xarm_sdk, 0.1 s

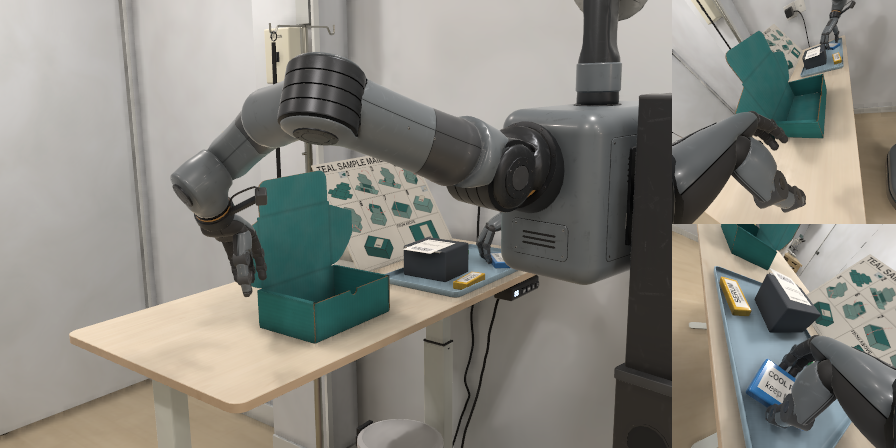R 575 -441 906, -1 1 -100, 63 78 0, 52, tips 17 12 124, 27 81 125, 6 82 124, -16 82 121. L 466 373 1038, -12 -13 -98, -73 68 1, 70, tips 17 -3 124, 28 -90 125, 6 -90 125, -16 -90 121. Base. Camera -587 1022 1392, 76 -61 -21, -63 -78 -3
right.set_servo_cartesian([575.3, -441.1, 906.2, 180.0, -0.6, 141.2])
right.set_gripper_position(464)
right.move_thumb(16.7, 12.4, 123.5)
right.move_index(26.7, 81.0, 124.7)
right.move_middle(5.6, 81.7, 124.5)
right.move_ring(-15.7, 81.9, 121.1)
left.set_servo_cartesian([465.6, 372.6, 1037.6, 179.7, -10.2, -132.8])
left.set_gripper_position(622)
left.move_thumb(16.7, -3.5, 123.5)
left.move_index(27.5, -90.2, 124.8)
left.move_middle(5.6, -90.2, 124.8)
left.move_ring(-16.4, -89.9, 121.0)
base.move(0.0, 0.0, 0.0)

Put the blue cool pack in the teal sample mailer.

right.set_servo_cartesian([575.5, -442.1, 915.1, 179.9, -0.5, 141.2])
right.set_gripper_position(333)
right.move_thumb(18.7, 33.5, 120.6)
right.move_index(25.7, 68.0, 122.8)
right.move_middle(5.6, 75.7, 123.5)
right.move_ring(-15.7, 78.9, 121.1)
left.set_servo_cartesian([465.5, 372.5, 1037.6, 179.7, -10.2, -132.8])
left.set_gripper_position(625)
left.move_thumb(16.8, -3.9, 123.5)
left.move_index(27.3, -90.4, 124.8)
left.move_ring(-16.1, -89.6, 121.0)
